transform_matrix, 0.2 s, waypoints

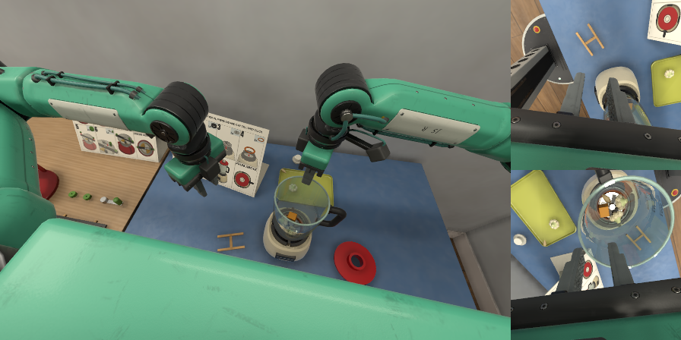R 411 -58 1181, 0 0 -100, -96 27 0, 30. L 338 173 1168, 0 -2 -100, 90 -43 1, 28. Base. Head 12 54. Camera 126 16 1569, 57 12 -82, 20 -98 0
right matrix: -0.273 -0.962 0.001 0.411 -0.962 0.273 0.004 -0.058 -0.004 0.000 -1.000 1.181; gripper: 0.030
left matrix: 0.426 0.905 0.004 0.338 0.904 -0.426 -0.016 0.173 -0.013 0.010 -1.000 1.168; gripper: 0.028
base: 0.000 0.000 0.000
head: 0.201 0.951

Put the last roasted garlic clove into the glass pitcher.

right matrix: -0.331 -0.944 -0.002 0.467 -0.944 0.331 0.003 -0.063 -0.002 0.002 -1.000 1.185
left matrix: 0.426 0.905 0.003 0.339 0.904 -0.426 -0.016 0.172 -0.013 0.010 -1.000 1.167
head: 0.204 0.950
